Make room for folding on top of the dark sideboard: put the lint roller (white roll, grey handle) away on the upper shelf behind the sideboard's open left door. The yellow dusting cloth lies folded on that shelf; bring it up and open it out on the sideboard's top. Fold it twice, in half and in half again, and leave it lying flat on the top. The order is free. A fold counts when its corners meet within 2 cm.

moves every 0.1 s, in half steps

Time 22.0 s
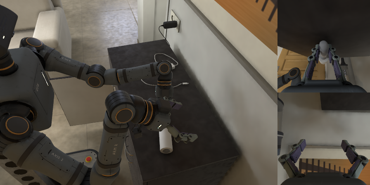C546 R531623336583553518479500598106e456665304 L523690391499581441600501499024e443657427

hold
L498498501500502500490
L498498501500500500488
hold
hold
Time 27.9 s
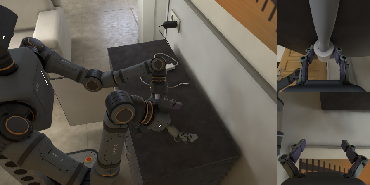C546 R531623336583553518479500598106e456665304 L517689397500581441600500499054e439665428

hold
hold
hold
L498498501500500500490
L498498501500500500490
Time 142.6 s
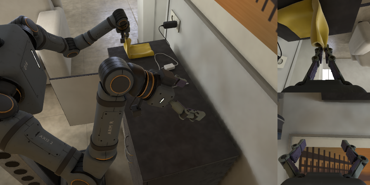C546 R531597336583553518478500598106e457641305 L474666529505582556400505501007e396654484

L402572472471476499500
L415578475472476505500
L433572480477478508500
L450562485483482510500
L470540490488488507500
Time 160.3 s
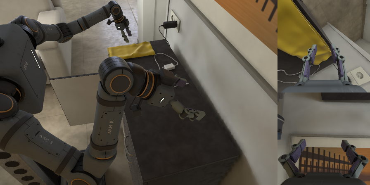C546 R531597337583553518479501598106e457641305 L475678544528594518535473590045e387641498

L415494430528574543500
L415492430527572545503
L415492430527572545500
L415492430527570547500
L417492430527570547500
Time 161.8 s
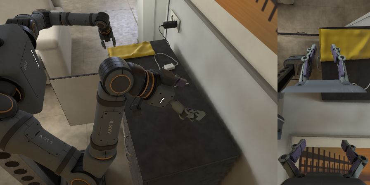C546 R531597337583553518479501598106e457641305 L448678521501593537597490521048e366624506

L494568500
L496562499
L496546499
L499528498500500500484
L501512498
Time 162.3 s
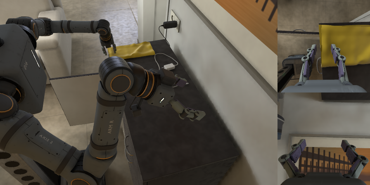C546 R531597337583553518479501598106e457641305 L447689521502594534597490521045e365634502

L504502499500500500472
L508498502
L512496503501500498490
L512496503501500498490
L514496502500500500491
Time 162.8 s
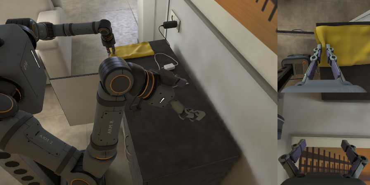C546 R531597337583553518479501598106e457641305 L450689522503594534597490521011e367639499

L514496502500500500493
L512498501500500500494
L508498502
hold
L500498500
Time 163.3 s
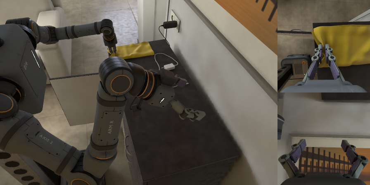C546 R531597337583553518479501598106e457641305 L452689522502594534597490521008e370644497

hold
hold
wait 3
L500498500
hold
hold
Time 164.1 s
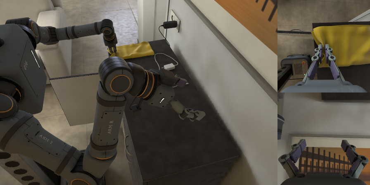C546 R531597337583553518479501598106e457641305 L453689522502594534597490521008e370644496

hold
hold
hold
L516458502499502502500
L537420508498504501500
L559392512499506498500
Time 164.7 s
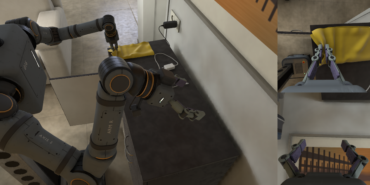C546 R531597337583553518479501598106e457641305 L457682523503594533598490520008e374645496

L573392513498506491500
L587406517501506490500
L600422520503506490500
L610448523503506497500
L616470523503504505500
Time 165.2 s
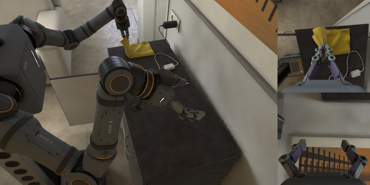C546 R531597337583553518479501598106e457641305 L477665528508594532598486516006e398647490

L615496520502500515500
L607514516502498525500
L594532511505500522500
L581544507507502512500
L569556506510504501500
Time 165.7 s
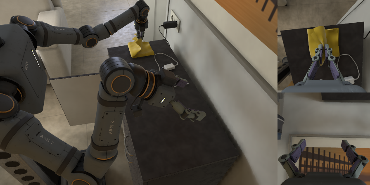C546 R531598337583553518479501598106e457641305 L497669532496595532599499517006e429634476

L562562508510504492500
L546552506508504492500
L526532503
hold
hold
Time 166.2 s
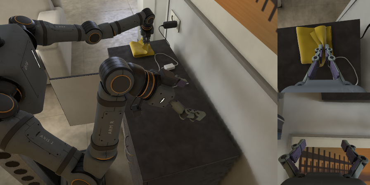C546 R531598337583553518479501598106e457641305 L506679533499593536599495515006e435626473

hold
L496498499
L496498499501500498500
L496502499
L496516501503502497500
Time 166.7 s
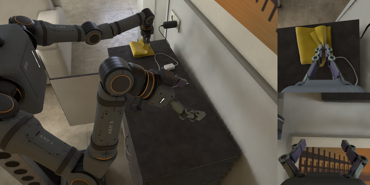C546 R531598337583553518479501598106e457641305 L506679533500593536599494515006e435627473

L497530503503502495518
L505526503504502493500
L514512504505502489540
L522500504506504487538
L524496504508504486500
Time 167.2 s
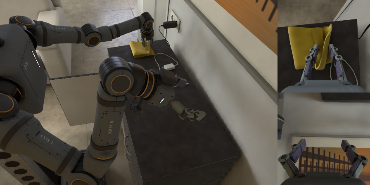C546 R531597337583553518479501598106e457641305 L509683534507592539598487512042e433630472

L518494503
hold
L500496500
hold
hold
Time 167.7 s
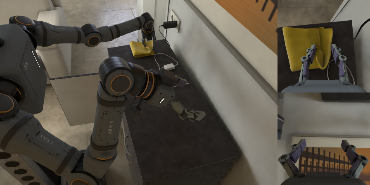C546 R531597337583553518479501598106e457641305 L512683535510591541598484511050e434630472

hold
L494494498
L492474500
L487452503
L478430513
L470424519499500502500
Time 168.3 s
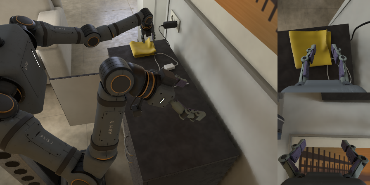C546 R531598337583553518479501598106e457641305 L510677535510590541598484511050e432631473

L475442516
hold
hold
hold
L497498497
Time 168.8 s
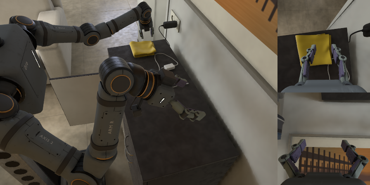C546 R531598337583553518479501598106e457641305 L508670538510591541598485511050e431631475

hold
hold
L491502510488476484497
L489508520477452469500
L484512531468434458500
L483512533465430453500
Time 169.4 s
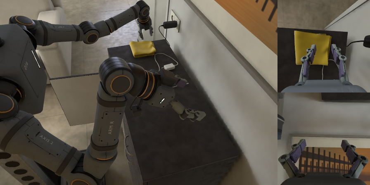C546 R531598337583553518479500598106e457641305 L507671540514593534590474534050e430629478

L483510533465430453500
L485510533464430455500
L485510533464428457495
L487510534462428457494
L487510534462428457500
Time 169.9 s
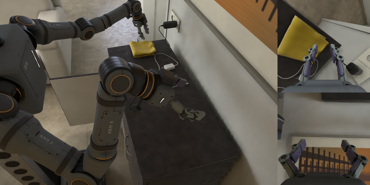C546 R531597337583553518479501598106e457641305 L504674548530593520549467581041e423629486

L486510536462428457500
L486510536462428457500
L488508536462428457500
L488508536461430459500
L489508534463434461500
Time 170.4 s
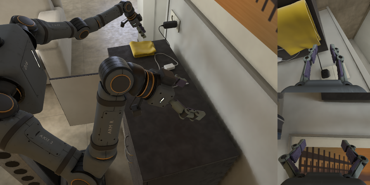C546 R531597337583553518478501598106e457641305 L502677556549586515491487599041e414631491

L489504524472454472500
L493500511
L495496503495492495500
hold
hold
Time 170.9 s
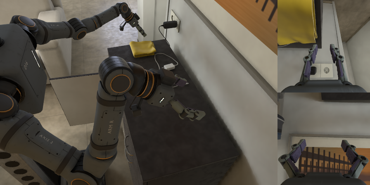C546 R531597337583553518479501598106e457641305 L501678560556581516470502595041e411633493

hold
L497498495
L501498490
L520506464
L537514438502500501500
L538532436
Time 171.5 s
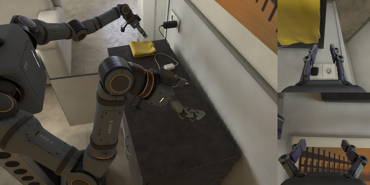C546 R531597337583553518479501598106e457641305 L504679555556581516471502596041e411635491

L527546453
L510544478
L503532490500500500488
L500514494
L498504491500500500477
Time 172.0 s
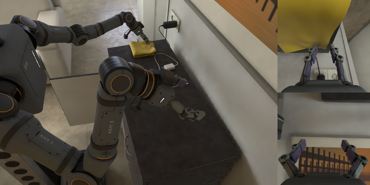C546 R531597337583553518479501598106e457641305 L508687550556581516470501596036e413639488

L499498487
L500498485500500500490
L502498484500500500491
L503498482501500498492
L503498482500500500495
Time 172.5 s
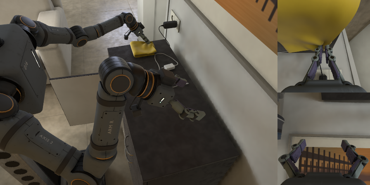C546 R531597337583553518479501598106e457641305 L509687547556581517470501595007e412641487

L502498484
L501498490500500500500
L500500494
hold
L499498498500500500490
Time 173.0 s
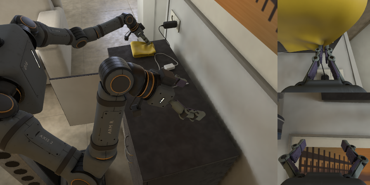C546 R531597337583553518479501598106e457641305 L509687545556581517470501595006e411642487

hold
hold
hold
hold
hold
L493482494
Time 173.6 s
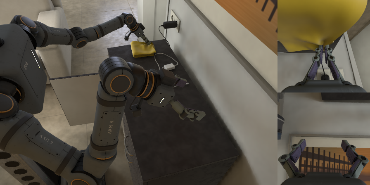C546 R531597337583553518479501598106e457641305 L509687545556581517470501595005e412642487

L488466493
L480454489
L474450487
L471452484498502501500
L471456484
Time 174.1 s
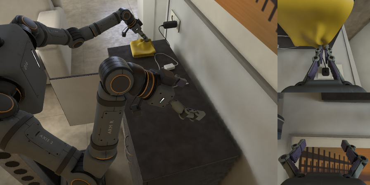C546 R531597337583553518479501598106e457641305 L505678543556581517470501596005e406644489

L478470488
L488482493
hold
hold
hold
hold
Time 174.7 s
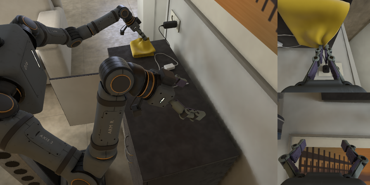C546 R531598337583553518479501598106e457641305 L503675542555582516471501596005e403644491

L485504502
L475512508501498498500
L480522511
L494528513
L509534513502500499500
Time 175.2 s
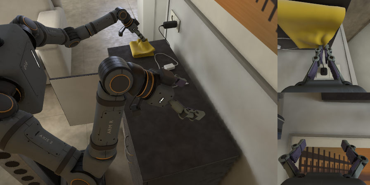C546 R531597337583553518479501598106e457641305 L501679544556581516470501596005e400644491

L516534510
L513524506
hold
hold
hold
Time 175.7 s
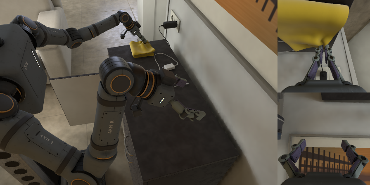C546 R531597337583553518479501598106e457641305 L503684545556581517470500596005e403644490

hold
hold
L497504497
L492508498498500499517
L491506504
L488500513500500500539
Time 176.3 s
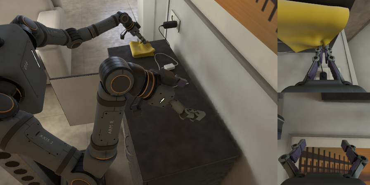C546 R531597337583553518479501598106e457641305 L502685546557581517470501596008e403645490

L490496520
L489488524
L486464529
L482440537
L479438556
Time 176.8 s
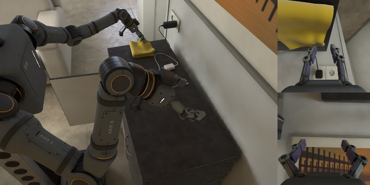C546 R531598337583553518479501598106e457641305 L500681551556581517470501596044e403641492

L478452573
L483474557
L490488530
hold
hold
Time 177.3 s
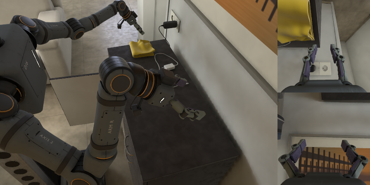C546 R531598337583553518479501598106e457641305 L498675562556581516471501596044e407633495

hold
hold
L499498498
L498498491
L501492459
L500486421500500500503
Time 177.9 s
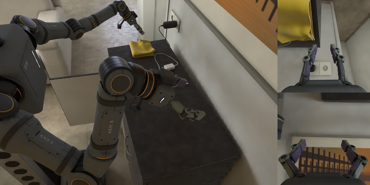C546 R531597337583553518479501598106e457641305 L498675560556581517470501596044e406635495

L503490395
L506500392
L510520409
L511536435
L508542463
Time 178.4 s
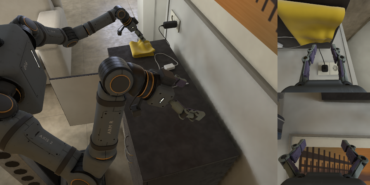C546 R531597337583553518479501598106e457641305 L499676541556581518470500595047e397645492

L501540482
L496536493
L493534496
L495522497
L495508497
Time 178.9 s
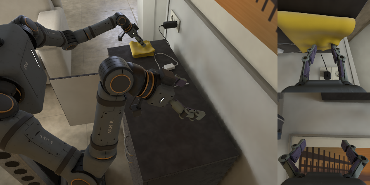C546 R531597337583553518479501598106e457641305 L499685539556581517470501596047e396648490

L497486497
L498466501
L498456516
L497456534
L494462562
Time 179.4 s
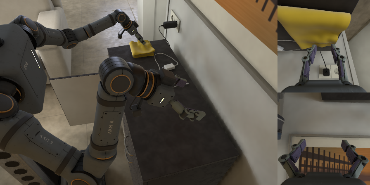C546 R531597337583553518479501598106e457641305 L499679541556581517470501596047e397646492

L490470584
L488474600
L488476600
L490482570
L493488535
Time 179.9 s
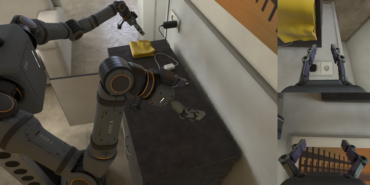C546 R531597337583553518479501598106e457641305 L498674560557581516471502596047e407634495

hold
hold
hold
hold
L506464479498498508504
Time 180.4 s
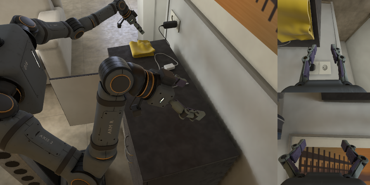C546 R531597337583553518479501598106e457641305 L498674562556581517471501596047e407633495

L515432460495496517508
L522402448494494523500
L524396442491494525511
L522394442491494525500
L521400444492494523500
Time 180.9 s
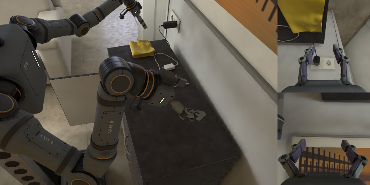C546 R531598337583553518479501598106e457641305 L502657553544589515467501594060e417626492

L513428458495496517500
hold
L499484489
L497494497
hold
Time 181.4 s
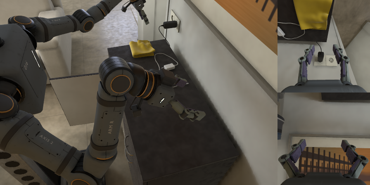C546 R531597337583553518479501598106e457641305 L504648548536592514465500594060e423620489

hold
hold
hold
hold
hold
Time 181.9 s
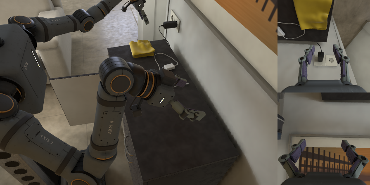C546 R531597337583553518479501598106e457641305 L504648548536592514465500594060e423619489

hold
hold
hold
hold
hold
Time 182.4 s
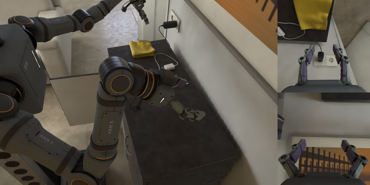C546 R531597337583553518479501598106e457641305 L504648548536592514465500594060e423619489

done
